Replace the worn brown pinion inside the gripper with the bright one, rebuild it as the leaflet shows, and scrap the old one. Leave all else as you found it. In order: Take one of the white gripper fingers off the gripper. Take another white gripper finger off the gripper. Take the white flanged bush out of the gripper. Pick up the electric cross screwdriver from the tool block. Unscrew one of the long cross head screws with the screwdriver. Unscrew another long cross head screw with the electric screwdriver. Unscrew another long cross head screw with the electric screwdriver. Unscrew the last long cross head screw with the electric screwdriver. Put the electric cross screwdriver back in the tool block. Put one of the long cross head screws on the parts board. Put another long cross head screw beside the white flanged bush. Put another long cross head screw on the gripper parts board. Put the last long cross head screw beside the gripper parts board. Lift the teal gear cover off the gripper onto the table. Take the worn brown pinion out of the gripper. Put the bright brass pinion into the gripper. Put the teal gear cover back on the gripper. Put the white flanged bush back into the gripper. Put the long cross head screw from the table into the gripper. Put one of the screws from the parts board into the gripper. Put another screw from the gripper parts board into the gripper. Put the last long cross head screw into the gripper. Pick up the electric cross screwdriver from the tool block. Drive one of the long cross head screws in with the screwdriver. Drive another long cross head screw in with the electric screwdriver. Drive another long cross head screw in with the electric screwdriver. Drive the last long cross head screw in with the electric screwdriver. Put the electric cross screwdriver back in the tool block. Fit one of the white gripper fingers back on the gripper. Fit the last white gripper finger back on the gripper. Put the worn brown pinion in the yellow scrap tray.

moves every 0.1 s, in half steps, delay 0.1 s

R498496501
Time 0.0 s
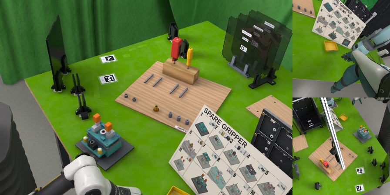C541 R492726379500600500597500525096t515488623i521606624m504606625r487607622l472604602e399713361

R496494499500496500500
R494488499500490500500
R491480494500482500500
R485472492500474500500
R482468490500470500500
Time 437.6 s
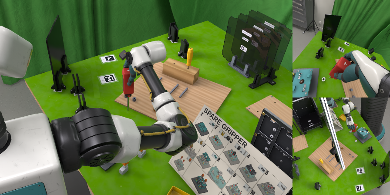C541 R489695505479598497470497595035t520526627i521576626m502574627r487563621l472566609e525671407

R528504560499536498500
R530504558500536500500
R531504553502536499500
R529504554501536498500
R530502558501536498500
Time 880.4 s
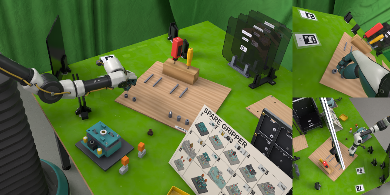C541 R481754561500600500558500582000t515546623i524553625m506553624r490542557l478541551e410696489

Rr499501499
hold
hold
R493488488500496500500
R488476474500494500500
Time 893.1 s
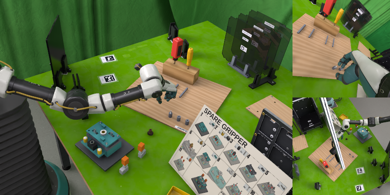C541 R526740523499600500579501562024t515527624i523567626m506566625r490540566l479539559e438703475

R497534501e508550497
R496532500e508552497
R496522498e509548495
Re506530496
hold
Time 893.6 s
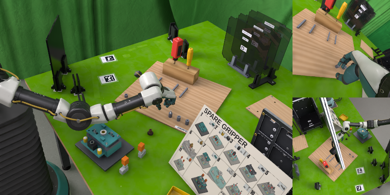C541 R526748523499600500579501562024t515527624i523567626m506566625r490540566l479539559e440716473

hold
R496498500
hold
hold
R505504504498504499500
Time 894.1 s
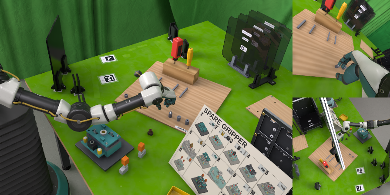C541 R526748523499600500579500562024t515527624i523567626m506566625r490540566l479539559e440718473

R514506507499508497500
R523510511501512498500
R531514513500516500500
R531520513498514499500
R530522512499510497500
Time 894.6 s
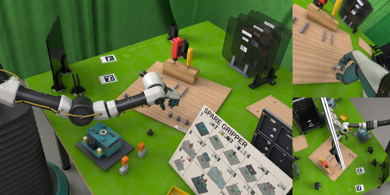C541 R532751525500600500584500554024t515527624i523567626m506566625r490540566l479539559e441715478

R521520508499506497500
R511516505
R502508501
hold
hold
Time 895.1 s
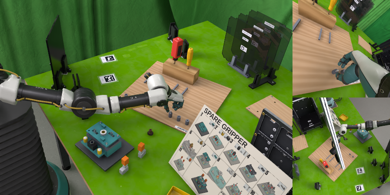C541 R537756527500600499586500551024t515527624i523567626m506566625r490540566l479539559e443709483

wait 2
R496500500
R495502497
R494504499
R494506499
R492508498
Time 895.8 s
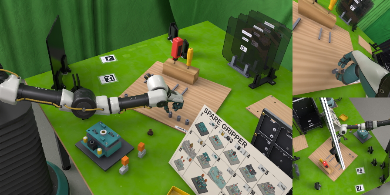C541 R537757526501600499586500551024t515527624i523567626m506566625r490540566l479539559e443709483

R492508498
R492506498
R494504499
hold
R496496500
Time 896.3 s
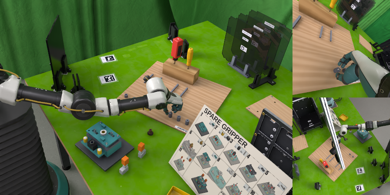C541 R536759526501600499586500551024t515527624i523567626m506566625r490540566l479539559e443711483

hold
hold
Rt500505500i500493499m500496500
hold
Rt500505500i500494500m500495500
Rt500504500i500496500m500495500
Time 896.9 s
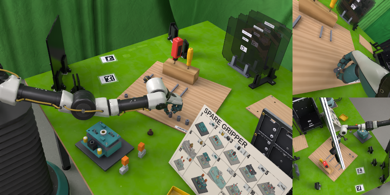C541 R536760526501600499586500551015t515532624i523561625m506562625r490540566l479539559e443711483

Rt500504500i500496500m500495500
Rt500504500i500495500m500495500
Rt500504500i500495500m500495500
Rt500504500i500495500m500495500
Rt499504500i500499500m500495500
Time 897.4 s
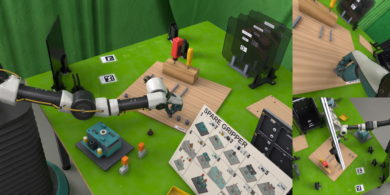C541 R536760526501600499586500551003t516537624i524555626m506555625r490540566l479539559e443711483

Rt500501499i500498499m500500499
Rt500505498i499496498m500499498r500500499l500500499
Rt501506497i499495498m500498498r500500497l500500497
Ri499496499l501500497
Rt500503499r500500497
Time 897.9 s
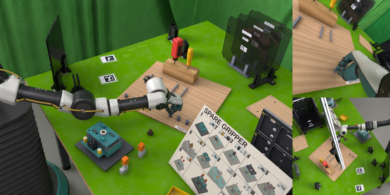C541 R536760526501600499586500551000t516542623i523551624m506552624r490540564l479539558e443711483

Rr500500497l501501498
Rl500500498
Rt500503499r500500497l500500498
Rr500500497l500500498
Rl500501498
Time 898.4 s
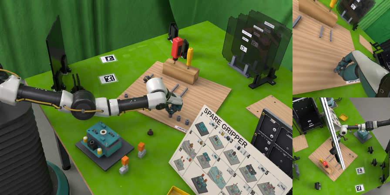C541 R536760526501600499586500551000t515542623i523551625m506552624r490540560l479539554e443711483

Rt500503499i499498499r500501498l500501498
hold
Rt501504499m500498499r500501499l500501499
Rr500501499l500501499
hold
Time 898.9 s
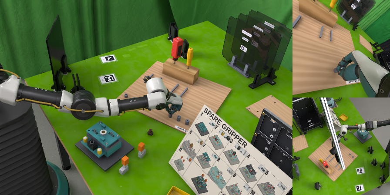C541 R536760526501600499586500551000t515542623i523550624m506552624r490541557l478541552e443711483

Rr499501499
Rr499501499
Rt500504498
Rt500505498i500498499r500501499
R496494500
R496492500
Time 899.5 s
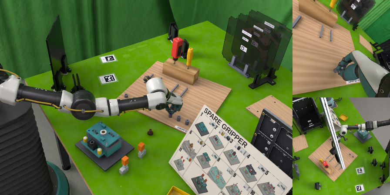C541 R536760526501600499586500551000t515543622i523550624m506551624r490542556l478542551e443711483

R494488499
R494484499
R494482499t500501500i500500501m500499500
R494478499
R496476500r500500501
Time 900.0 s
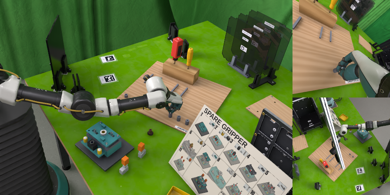C541 R536758526501600499586500551000t515544622i523550624m506551624r490543556l478541551e443711482

R496474500t501502500i499499499l500500501
R497472501
R496470498i500499499
R496476500
R496488500t500502499
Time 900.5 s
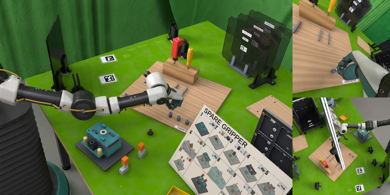C541 R536752526501600499586500551000t516543623i523550624m506551624r490543557l478542552e443710482

Rm500499500
hold
Rt500499500i500500501r500500501
R492494498r500499502l501499501
R483490494500496500500l501499502
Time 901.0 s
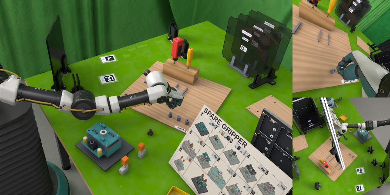C541 R536751526501600499586500551000t515544622i523550624m506551624r490542557l478542552e443710482

R472484489500492500500r500499502
R461476483500488500500
R456474481500488500500i500499499
R462478486500490500500t500502500
R473486491502492501500t500503499r500501499
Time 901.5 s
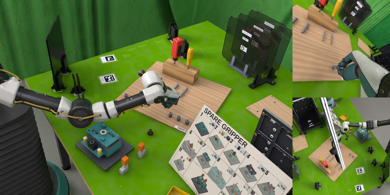C541 R529748523501600499582500557000t515543623i523550625m506551624r490541560l479541554e441716475

R486492497t500502500r500501498l500500499
Rt500499500r500500499
hold
R496494500r500500501l500500501
hold
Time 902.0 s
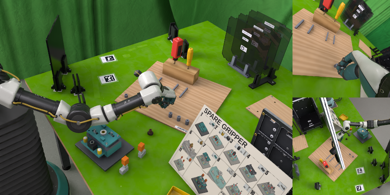C541 R526746522500600500580500560000t515543623i524549624m506550624r490542559l478540553e440718472

Rr500500501
hold
R499492502t500501500
R501484503t501502500e501478507
R496498500i499499500m500499500r500500499l501500499e500498500
Re499506497
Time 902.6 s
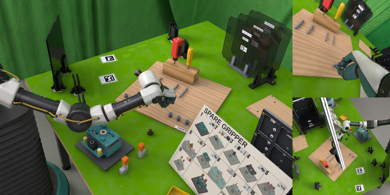C541 R527745522500600500580500560000t515543623i524549624m506550624r490542560l478541554e440717472

hold
Rt500502499r500501499
hold
hold
R496494500t501502499i500498499m500499499l500501499
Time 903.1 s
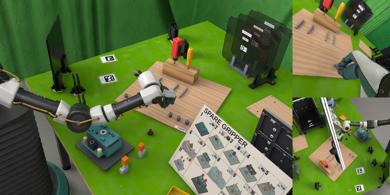C541 R526746522500600500580500560000t515544623i523549625m506550624r490542558l479541553e440718472

R497488501
R498478499e501480503
R498464499t500501500i500499500e498462504
R496452500501500498500t500500501i500500501m500500501l500499501e496448505
R495448502r500499501e496442505
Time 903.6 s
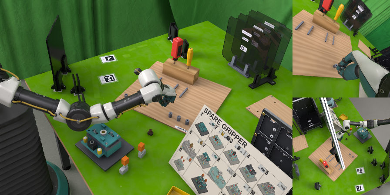C541 R526742522500600500580500560000t515544622i523549624m507550624r490542558l479541552e440715472

R496444500l500499502e496440507
R497446501t500502500i499498499m500499500r500499501e497440505
R497452501m500498499e497442505
R497454501i500498499e496444505
R496454500t501503499e496446505
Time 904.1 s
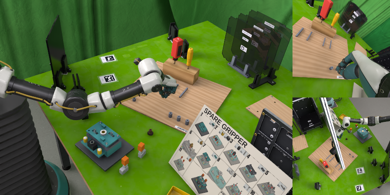C541 R526729522501600500580499560000t515543624i523549625m507550625r490541559l478540554e438700473

R496452500t501504498i500498499m499498499e496444503
R496452500t501502499m499499500e498442504
R497454501e498442504
R497454501i499500500e498444504
R497456501e498446504
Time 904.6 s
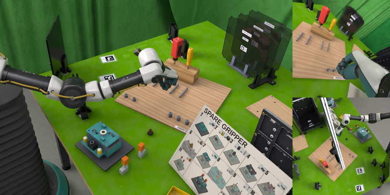C541 R526718522501600500580499560000t515544623i524548624m506549625r490541559l478540554e437686474

R496454500e498446504
R496454500r500500501e498444504
R496452500i500499500e498442504
R496452500e498442504
R496452500e498442504
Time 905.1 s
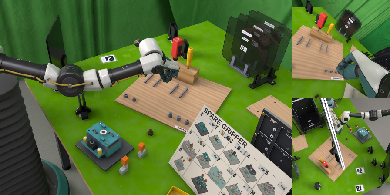C541 R526707522501600500580499560000t515544623i523549625m506549625r490541560l478540554e437673474

R497452501e501442503
R497452501e501444503
R496452500e501446503
R496456500t501502499m500499499r499500499e499448502
R496466500e499452502
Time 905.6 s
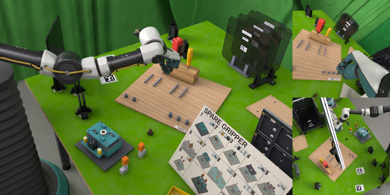C541 R526696522501600500580499560000t515544623i523549625m506549625r490541560l478540554e436659475

R496478500t501503499e501468503
Rr500501499l500500499
Ri500498499
Ri500497499m500498499
R496490500500500500500
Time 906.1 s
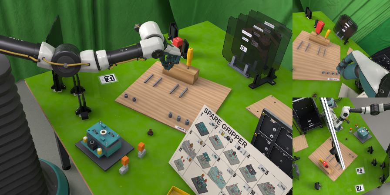C541 R526692522501600500580499560000t515545623i523549625m506549624r490542559l478540554e436653475

Rr500500499l501501499
Rt500501500i499499500m500499500l501501500
R490498497500498500500r500500501l501500500
R477506489500492500500l500499501
R461516481500486500500
